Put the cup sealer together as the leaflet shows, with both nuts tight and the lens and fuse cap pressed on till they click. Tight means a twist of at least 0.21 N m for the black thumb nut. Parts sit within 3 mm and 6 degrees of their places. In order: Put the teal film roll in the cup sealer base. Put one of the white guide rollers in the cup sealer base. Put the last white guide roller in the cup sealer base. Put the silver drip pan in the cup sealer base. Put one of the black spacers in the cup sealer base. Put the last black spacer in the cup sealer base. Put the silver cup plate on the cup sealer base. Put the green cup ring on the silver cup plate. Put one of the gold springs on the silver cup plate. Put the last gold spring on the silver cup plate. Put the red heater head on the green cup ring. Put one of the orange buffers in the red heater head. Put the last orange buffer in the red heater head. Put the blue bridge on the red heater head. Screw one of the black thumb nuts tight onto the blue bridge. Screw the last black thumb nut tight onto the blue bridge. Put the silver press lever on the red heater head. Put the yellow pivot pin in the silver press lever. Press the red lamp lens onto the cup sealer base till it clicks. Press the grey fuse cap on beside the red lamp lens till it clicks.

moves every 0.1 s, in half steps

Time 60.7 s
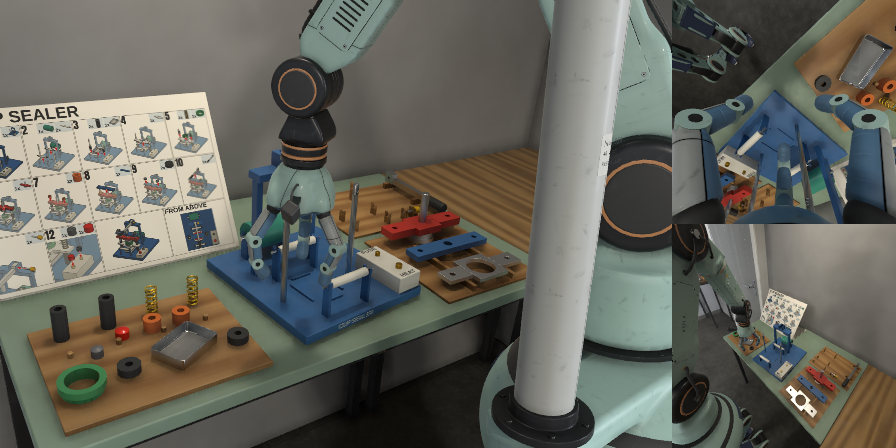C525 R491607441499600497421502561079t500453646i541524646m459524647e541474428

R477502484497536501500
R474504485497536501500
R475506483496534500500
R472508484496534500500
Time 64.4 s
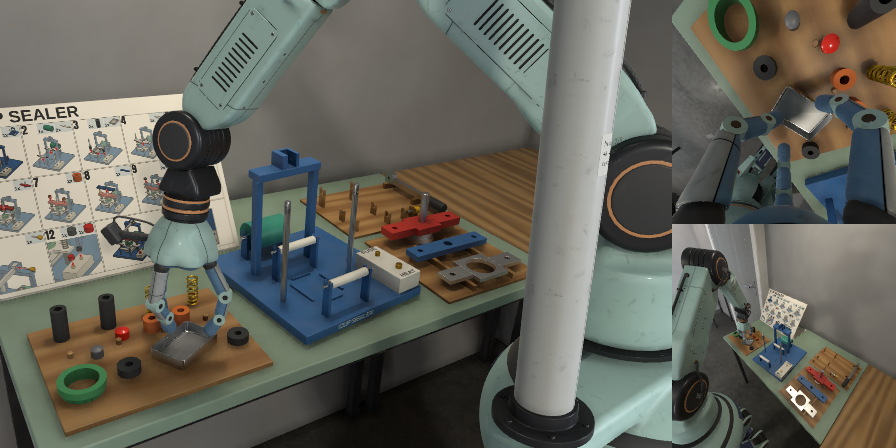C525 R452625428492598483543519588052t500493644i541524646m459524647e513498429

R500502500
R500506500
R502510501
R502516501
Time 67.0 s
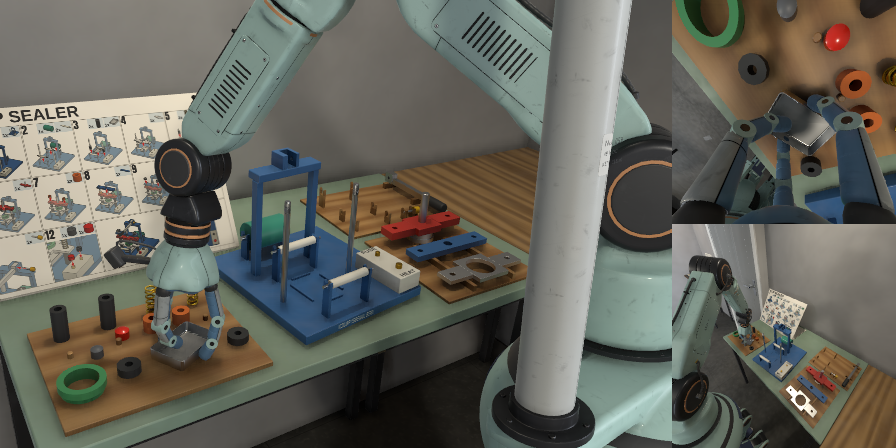C525 R452634428492598483543519588039t500502639i535519653m465519653e509503430

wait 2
R501502498
R501496498
R500488500
R499480502
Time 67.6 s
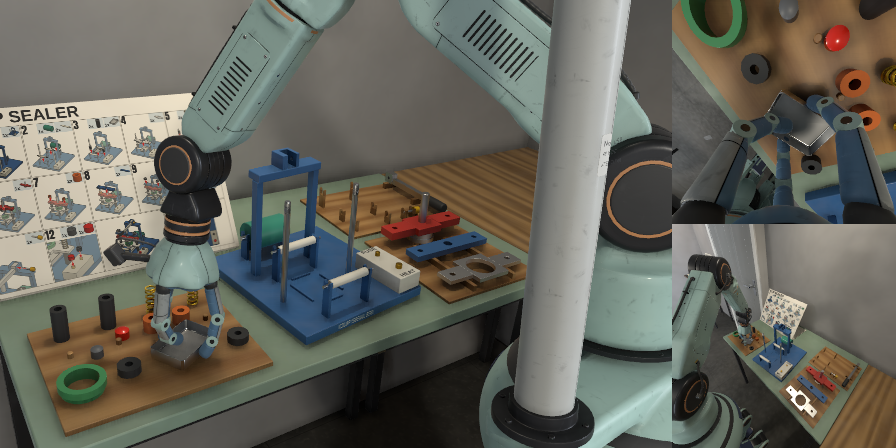C525 R452632428492598483543519588039t500502639i535519653m465519653e510502430

R499474502
R501468503
R506450505
R511434510
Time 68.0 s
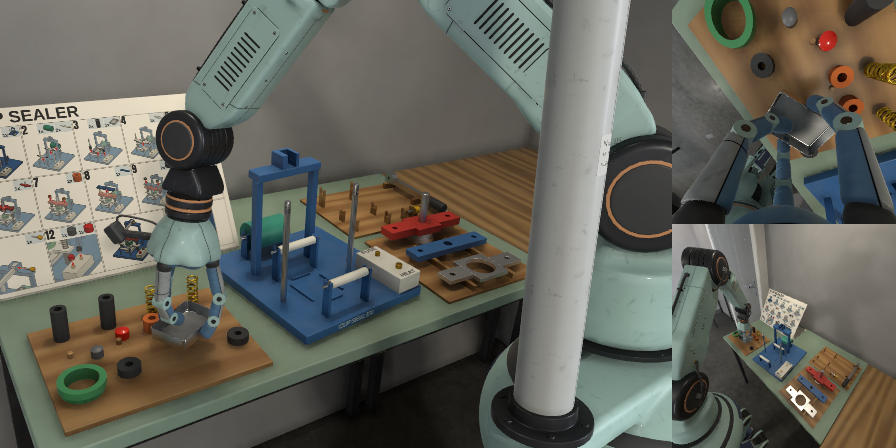C525 R453623429491598483543519588039t500502638i535519653m465519653e513497430

R514428512
R517426511
R519424511500498500500
R521424517500494500500
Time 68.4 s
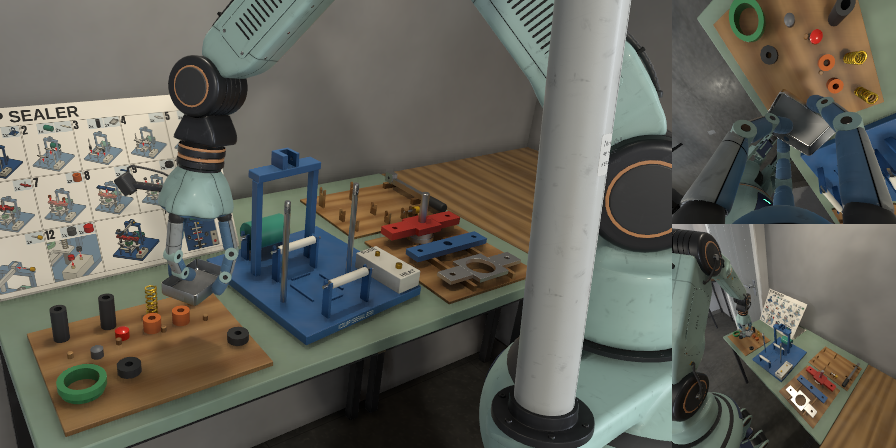C525 R457607432491598483542519589039t500503638i535519653m465519653e523487429

R529428523498486499500
R535434528499478497500
R540442533501470498500
R542450536500466500500
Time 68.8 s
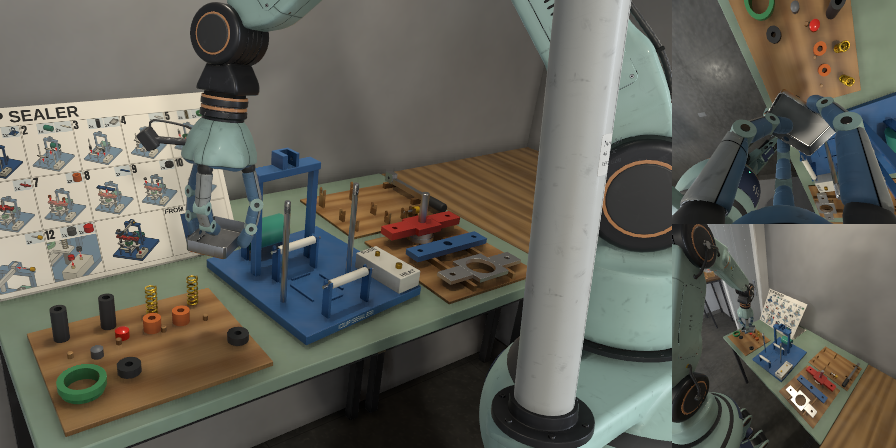C525 R465593438494598482525519595039t500503638i535519653m465519653e533479429

R542460536500466500500
R540466535501466498500
R540470535501466498500
R542472536499466497500
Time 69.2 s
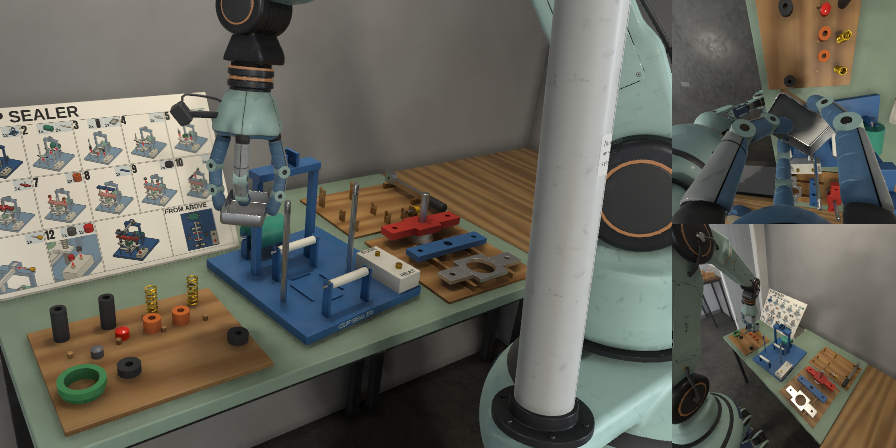C525 R474585446499598481500519598039t500503638i535519653m465519653e540476430

R542476536499466497500
R540480535501466498500
R542482536500466500500
R546486538500466500500
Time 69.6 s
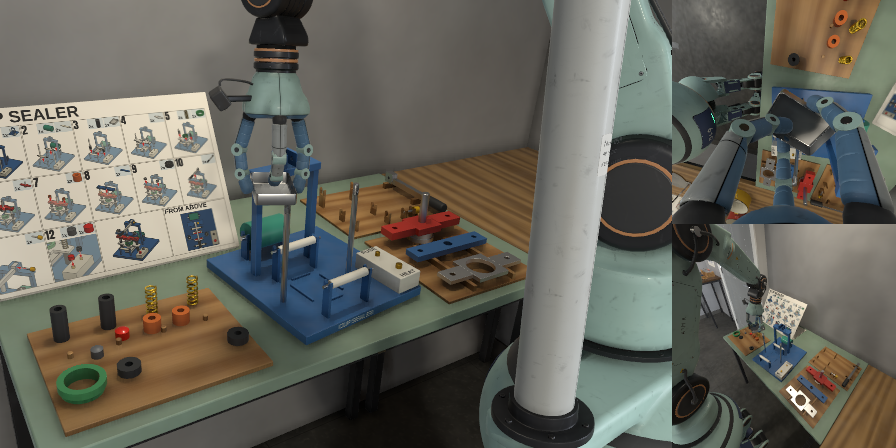C525 R483581454504598481476519595039t500502639i535519653m465519653e545474432

R547492541501468498500
R548496543501466498500
R545500544501466498500
R547504545501466498500
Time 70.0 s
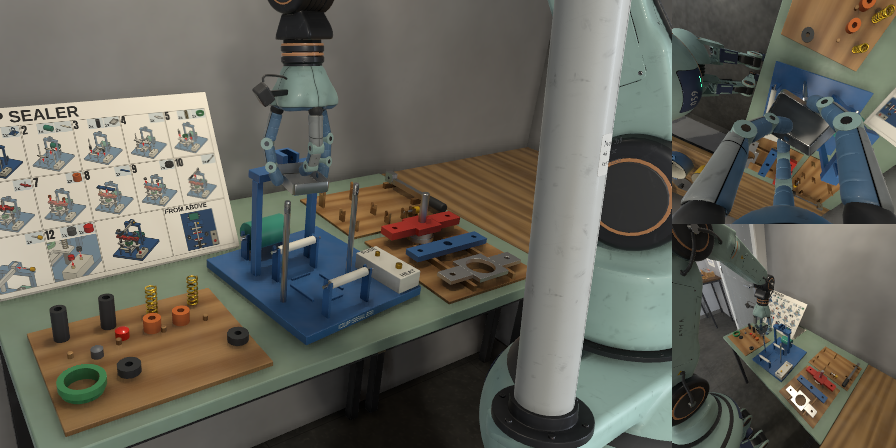C525 R494580464509598483452519586039t500502638i535519653m465519653e549473433

R548506543500466500500
R547512541502468501500
R532530529503478499500
R518550518501488498500
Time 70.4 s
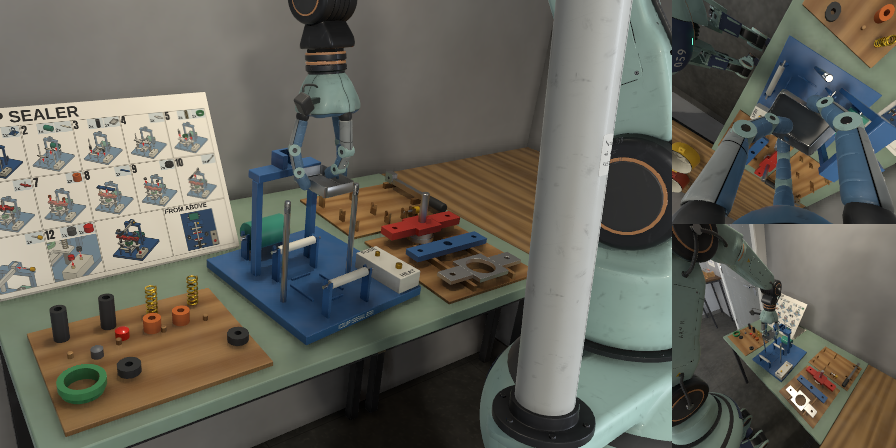C525 R502585472512598486436519575039t500503638i535519653m465519653e550473436

R505562507
R501564503
R500562500
R500562500
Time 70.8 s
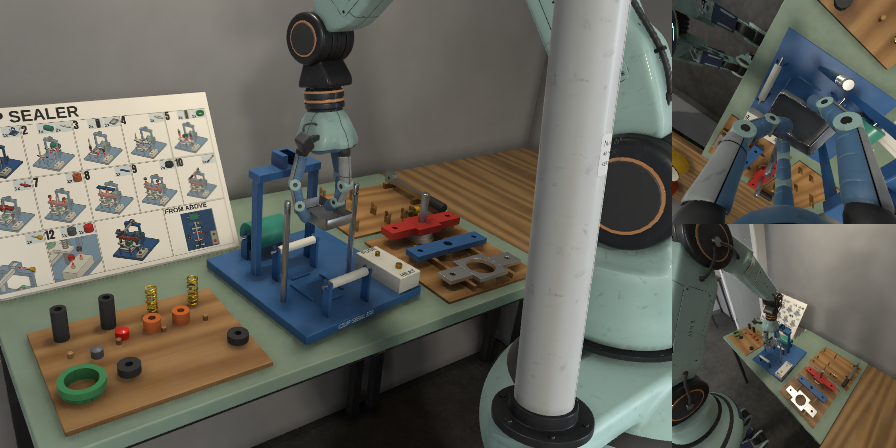C525 R503599472513598485436519574039t500503638i535519653m465520653e545478441

R500562500
R500564500
R500562500
R501560498
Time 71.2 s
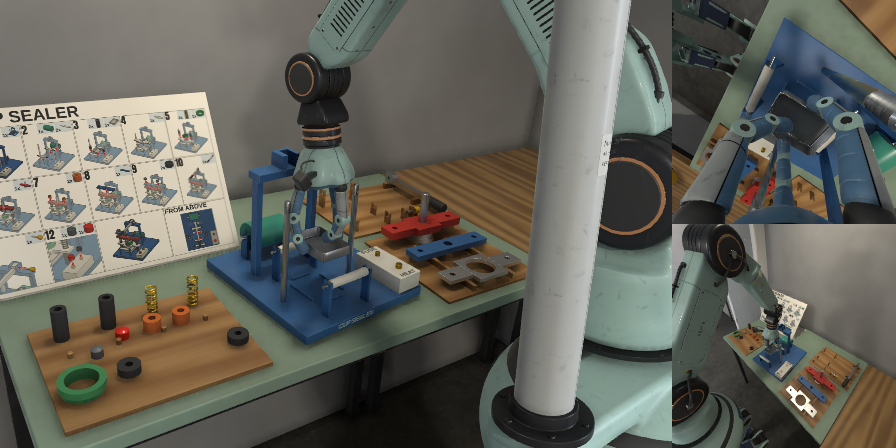C525 R503613472513598485436520574039t500503638i535519653m465520653e538484446

R501554498
R502550501
R501538503
R501526503
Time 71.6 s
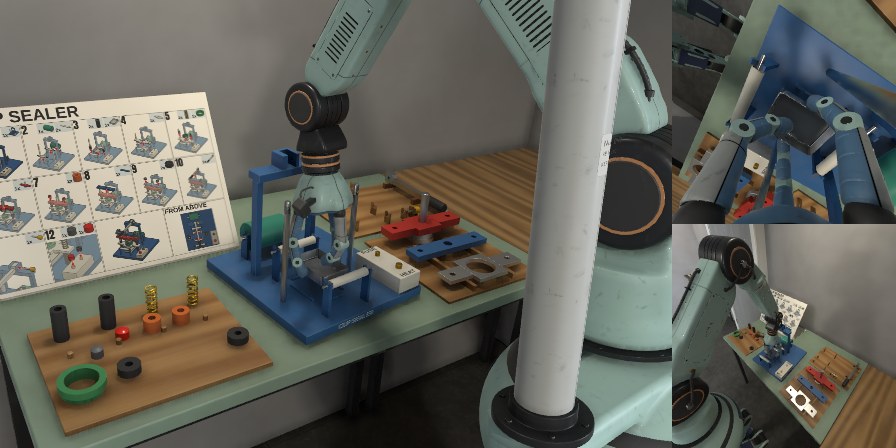C525 R503623472513598485436519574039t500503638i535519653m465520653e534489450

R500514500
hold
hold
hold
R500502500
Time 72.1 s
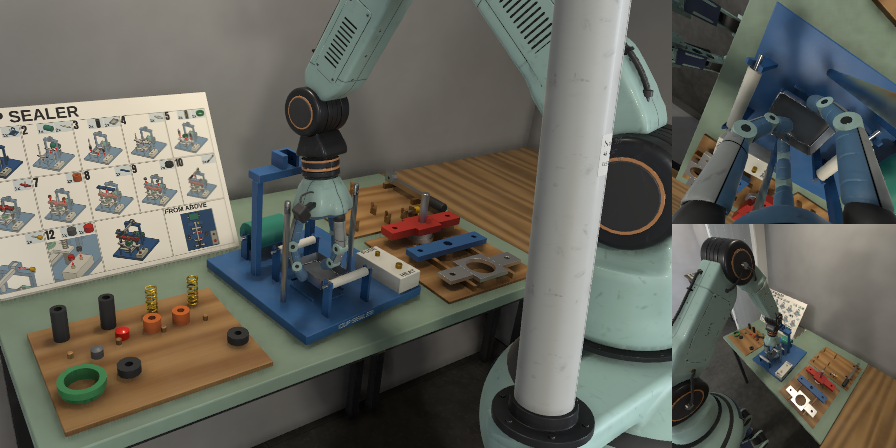C525 R503624472513598486436519574039t500502638i535519653m465520653e533490451

R498504499
R497508501
R497510501
R497510501
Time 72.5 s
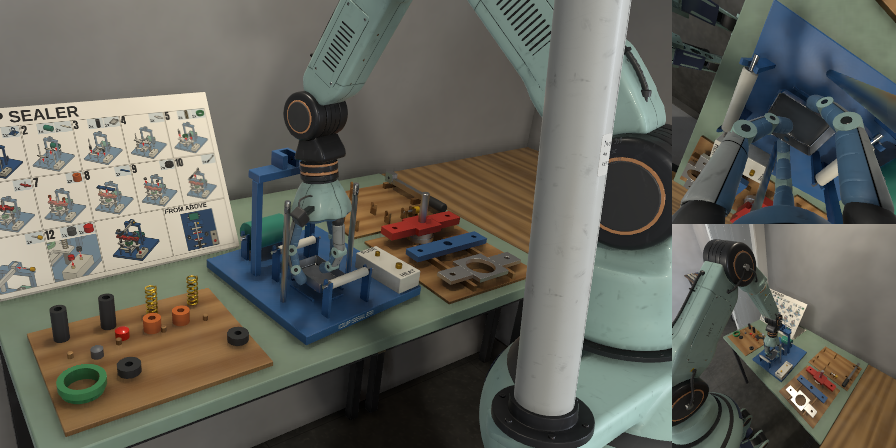C525 R502626472513598486436519574039t500503638i535519653m465520653e532492452

R497510501
R497512501
R497512501
R500512500
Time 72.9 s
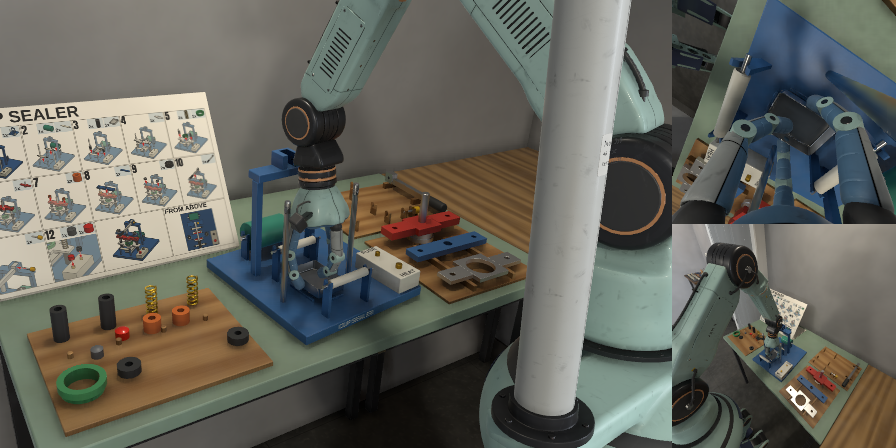C525 R502628473513598486436519574039t500503638i535519653m465520653e531493453

R501510498
R501506498
R500504500
R500504500
Rt500502497
hold
Rt500502497
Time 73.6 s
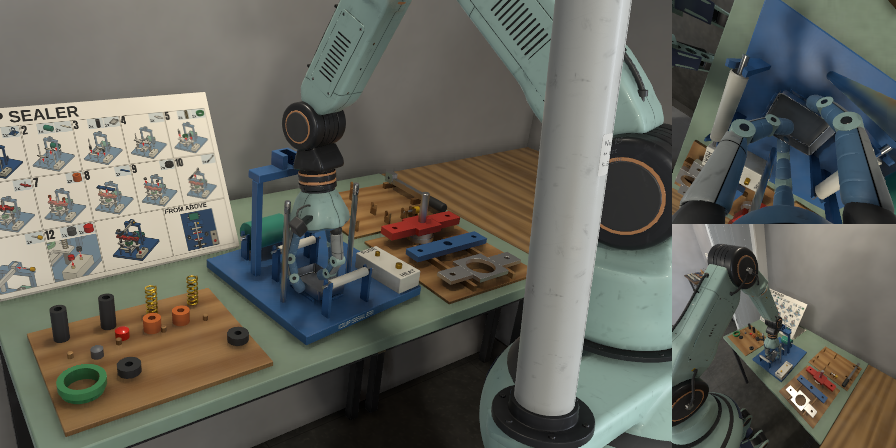C525 R502629472512598486436519574040t500505636i534519653m465519653e530494453

Ri507504499m495503499
Rt500501499i505504498m495504498
Rt500501498i505504498
Ri505504498m495504498
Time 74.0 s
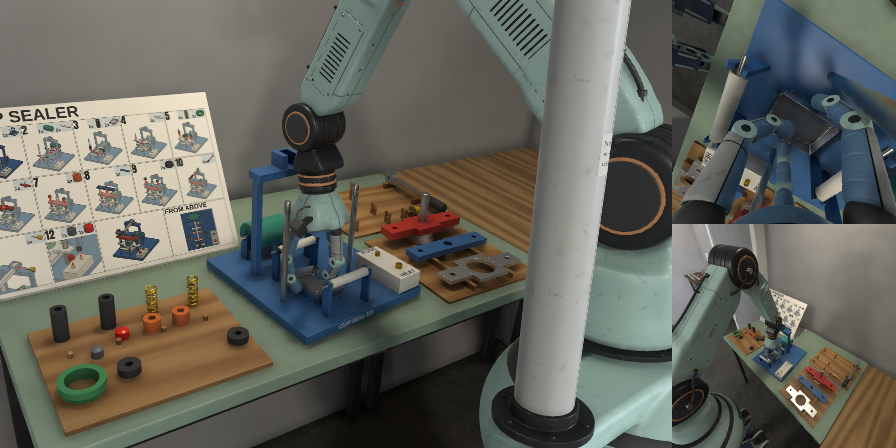C525 R502630472513598486436519574048t500506634i539522651m461522652e530494453

Ri503502498m495503498
R500500500t500501498i504502498m495503498
R500500500501500498500t500501498i503502498m497502498
Ri502501498m498501498
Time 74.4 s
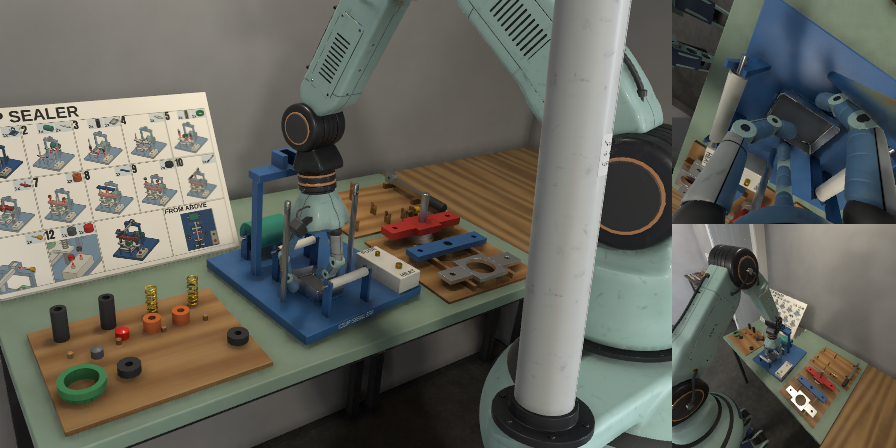C525 R502630472513598486436519574055t500507631i543524649m456525649e530494453

Ri500500498m500500498
Rm501500498
hold
Ri500500499m501500499
hold
Rt500499501i493497500
hold
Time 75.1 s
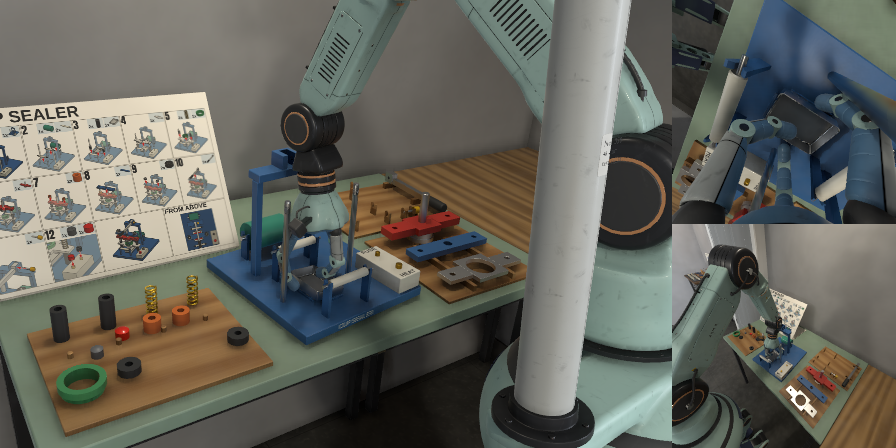C525 R502630472513598486436519574052t500507632i540523647m458525647e530494453

Ri494497500
Rt500500502
hold
Rt500500502
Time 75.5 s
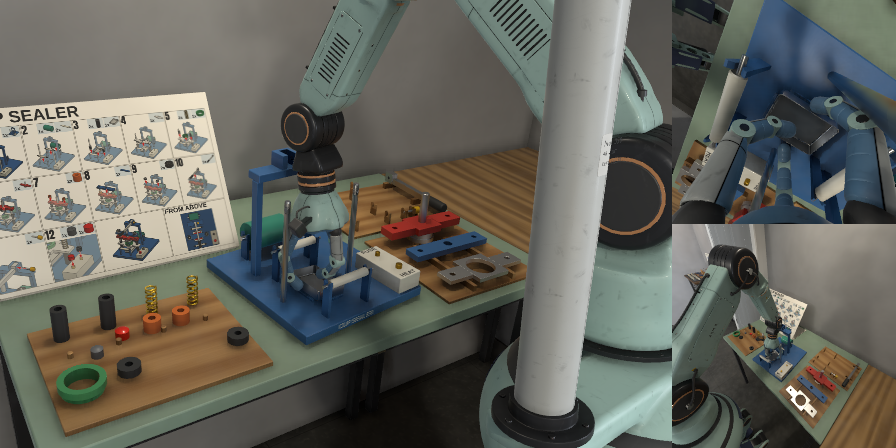C525 R502630472513598486436519574049t500506634i536521647m458525647e530494453

hold
Rt500500498
Rt500500499
Rt500500499
Rt500501498
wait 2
Ri497498500
hold
Ri497498500
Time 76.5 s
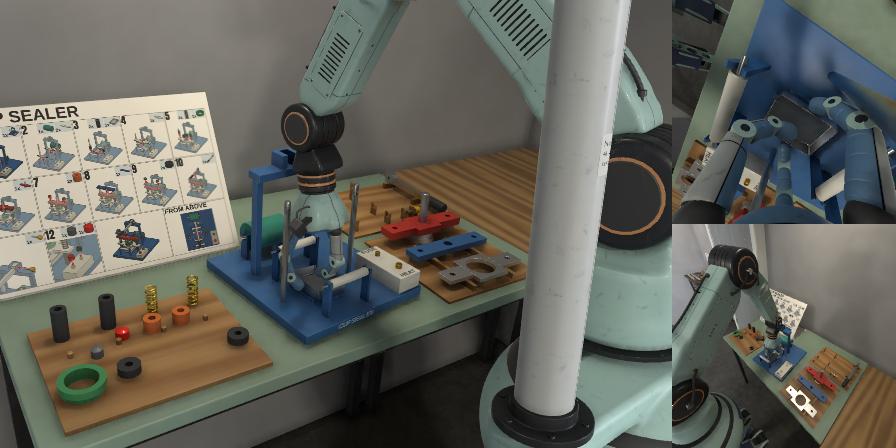C525 R502630472513598486436519574048t500507631i534520647m458525647e530494453

Rt500499501
hold
Ri498499499
Rt500500501i497498499
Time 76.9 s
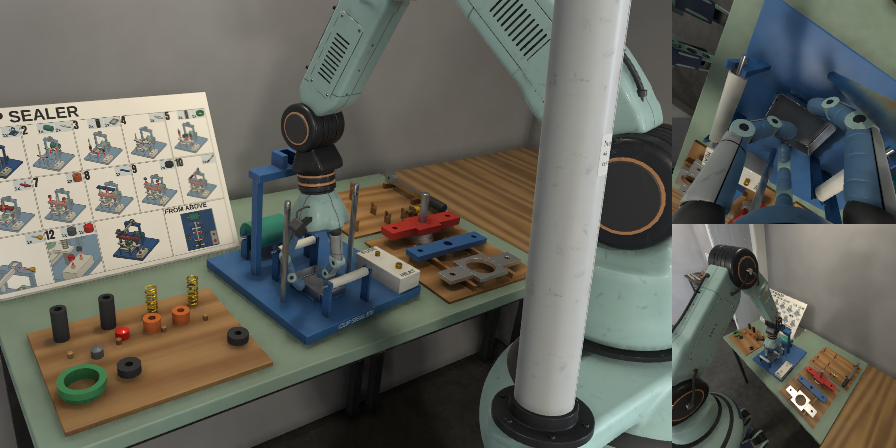C525 R502630472513598486436519574046t500506632i533519647m458525647e530494453

Rt500500501i496498499
Rt500500501
Rt500499502
hold
hold
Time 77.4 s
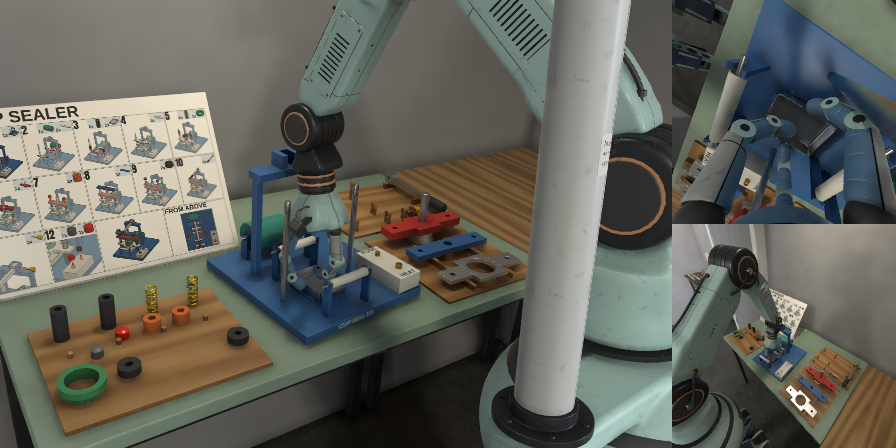C525 R502630472513598486436519574045t500506634i532519646m458525647e530494453

Rt500501498i508505500
Rt500501498i511507500
Ri512507500
Rt500501498
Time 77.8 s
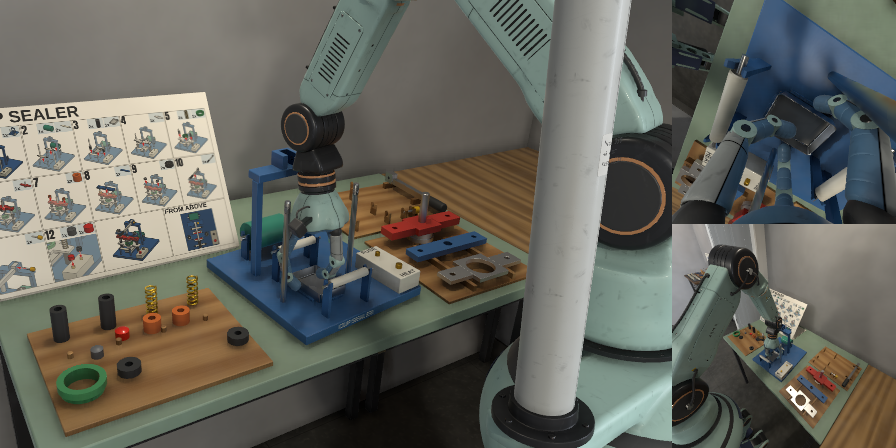C525 R502630472513598486436519574053t500506632i541524647m458525647e530494453

Ri502501500
Rt500500499i499499500
hold
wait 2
R500486500
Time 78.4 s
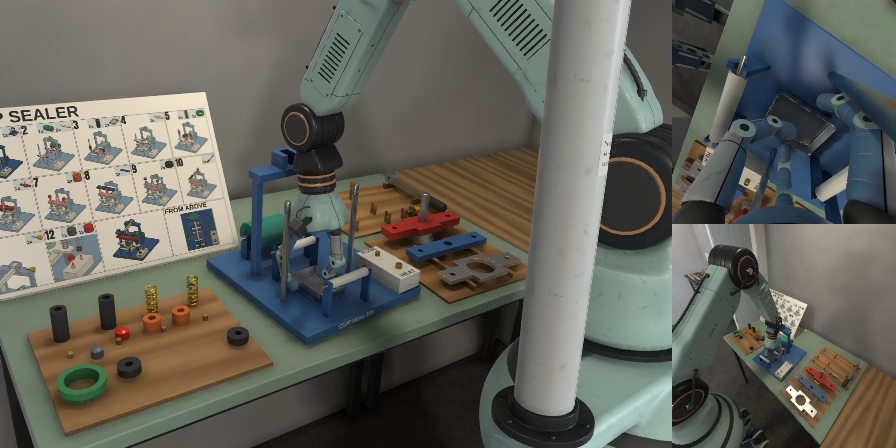C525 R502630472513598486436519574054t500507631i543525647m458525647e530494453

R500468500t500500501
R500450500
R503440499
R503432499t500500501
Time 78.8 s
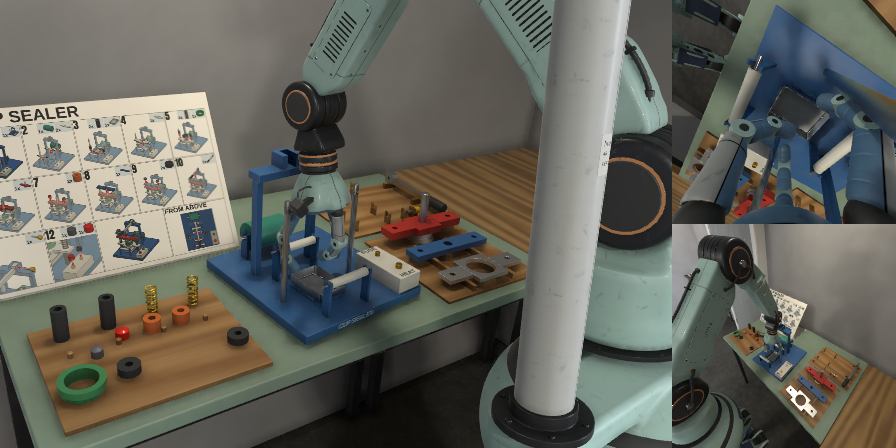C525 R502620472513598486436519574054t500507632i543525647m458525647e534488449

R500430500t500499501
R501428498t500499502
R501428498
R498426499
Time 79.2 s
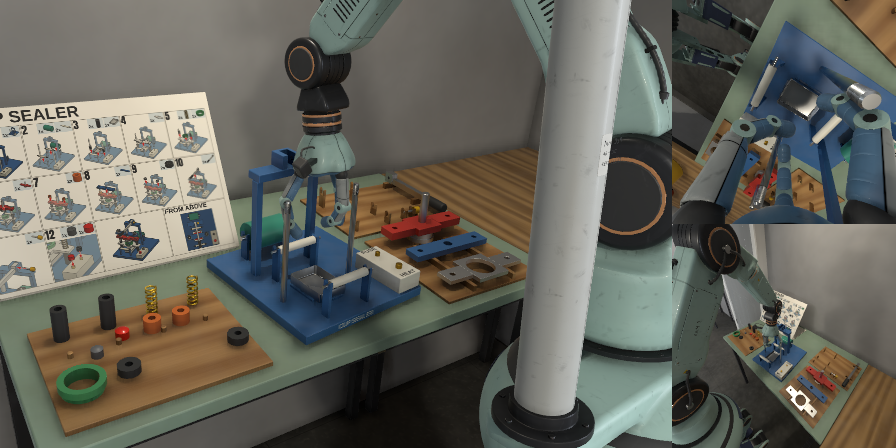C525 R502604472513598486436519574053t500506634i543524647m458525647e542480443

R497426501t500501498
R497426501t500500498
R499434502t500500498
R499460502t500501498
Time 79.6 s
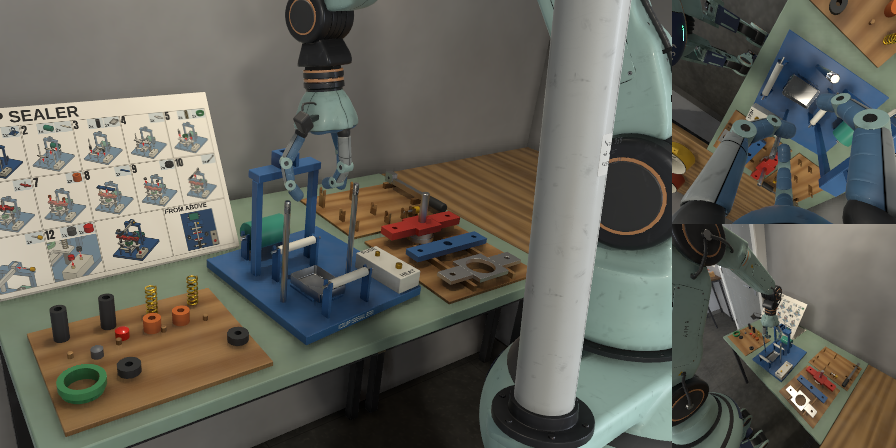C525 R502588472513598486436519574054t500506632i543524647m458525647e548475438

R499486502
hold
hold
R488496492499498502500t500488508i482490500m517490500
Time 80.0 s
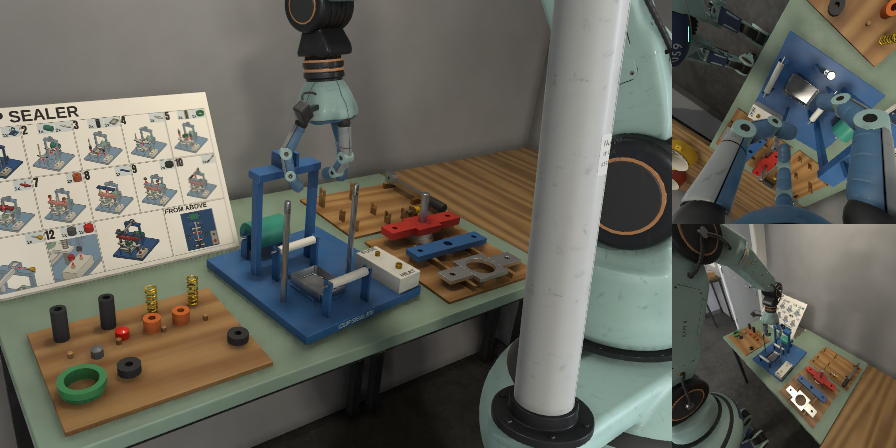C525 R502587473513598486436519574054t500507631i543524647m458525647e549474437

R474488485500496504500t500468516
R455484478504494506500t500468514
R442484474505490507500t500475508
R430488470505488509500
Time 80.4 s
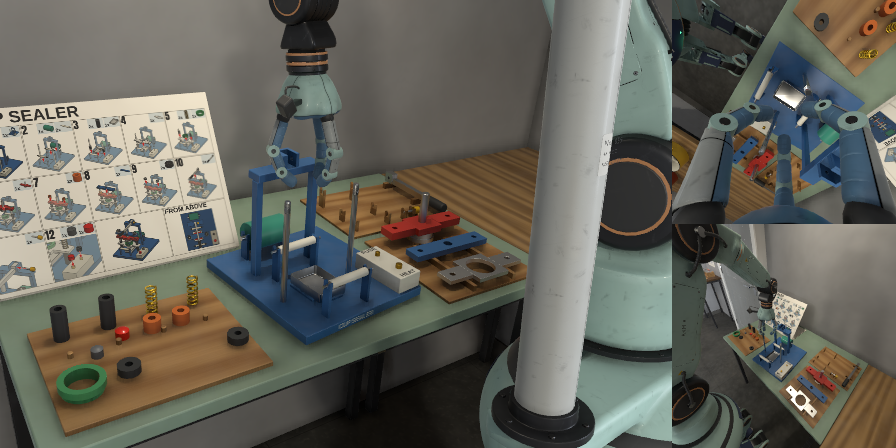C525 R493584468510599489432515571041t500475646i526515647m474515647e547474435

R419496469503486508500
R415506474504486506500
R413512477505484507500
R415516478505484507500
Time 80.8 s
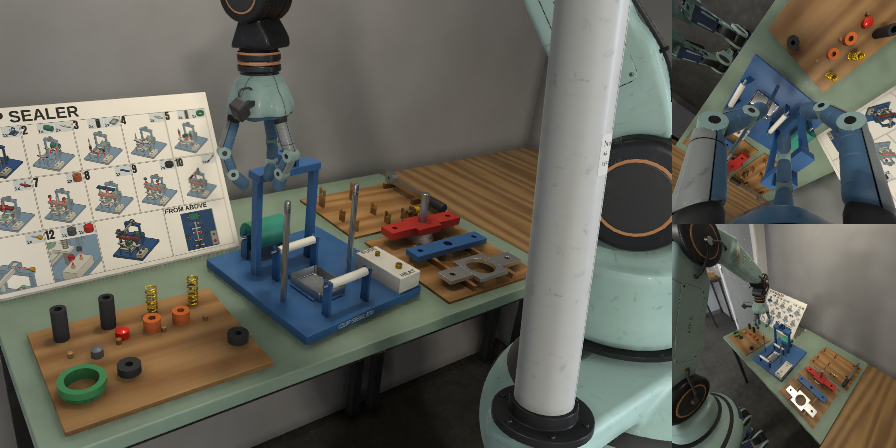C525 R475584462506600493423509564043t500471647i525515647m475515647e538478434

R418518477505484507500
R418520476505484507500
R417522475505484507500
R420528476504486506500
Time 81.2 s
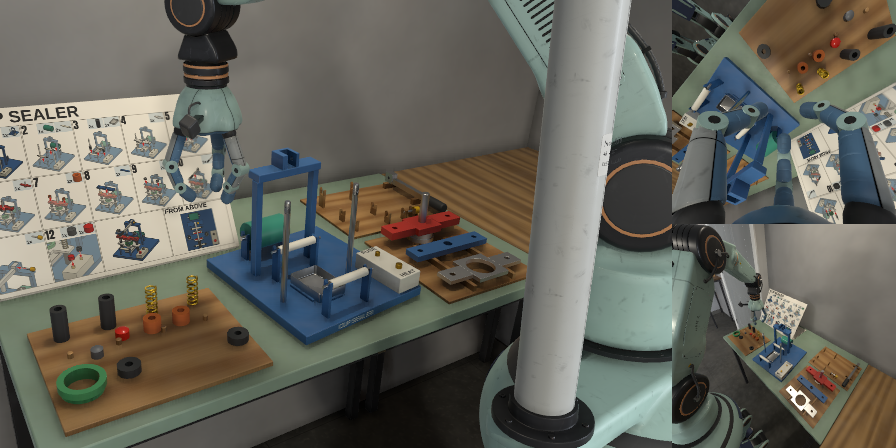C525 R457588457503600497416504554043t500471647i525515647m475515647e527485433

R422534477503488504500
R427542475503490504500
R434548476503490504500
R443552476503490504500
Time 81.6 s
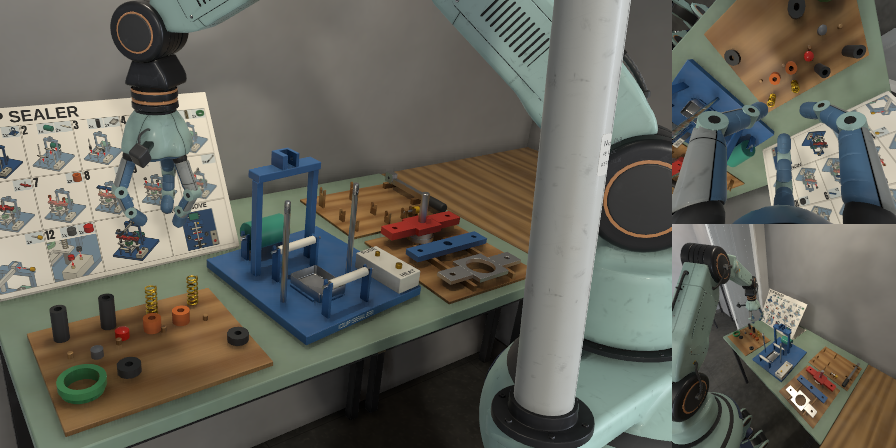C525 R441597452501600499412502547043t500471647i525515647m475515647e515496432

R449554477501492503500
R452556479501494503500
R452560479501494503500
R455560482499494502500
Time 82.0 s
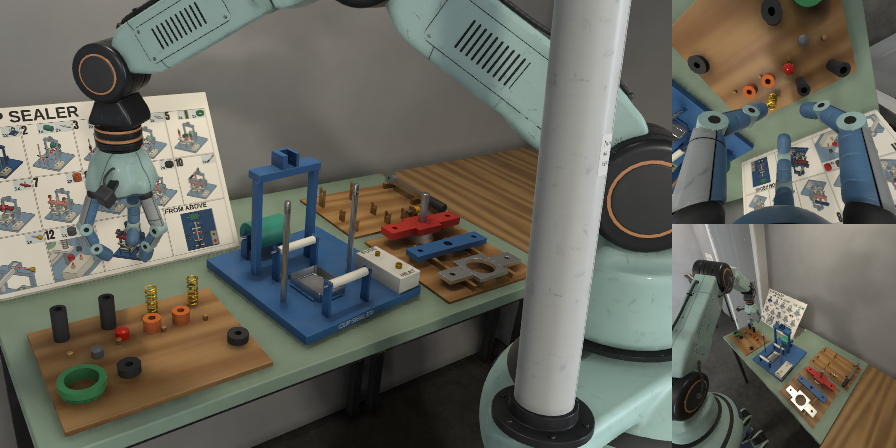C525 R430609447501600500409500542043t500471647i525515647m475515647e506508430

R459562484499496502500
R472558489
R484552492501498503500
R493540496
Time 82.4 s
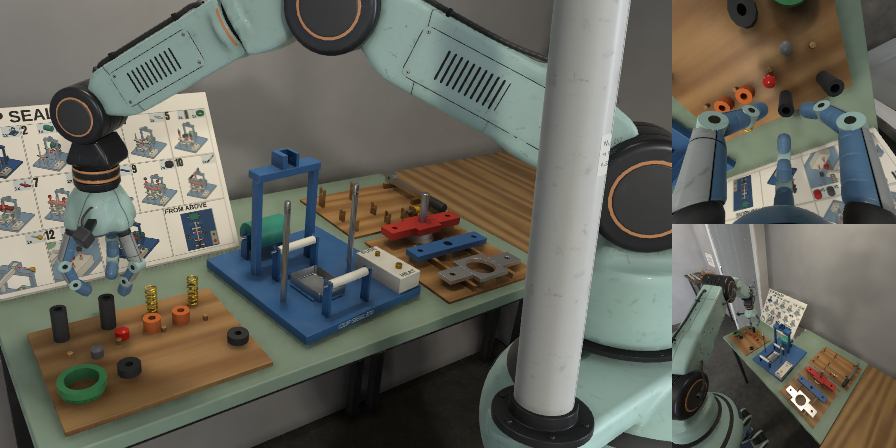C525 R423622445500600500408500540043t500471647i525515647m475515647e499520429

R496530498
R500524500500500500500
R500516500
R500508500
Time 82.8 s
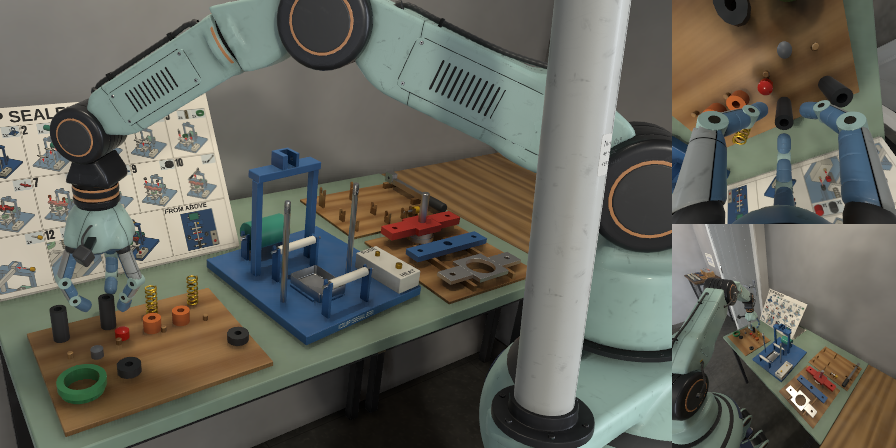C525 R423627445500600500408500540043t500471647i525515647m475515647e498523429

hold
hold
hold
Rt500505500i496497500m505497500
hold
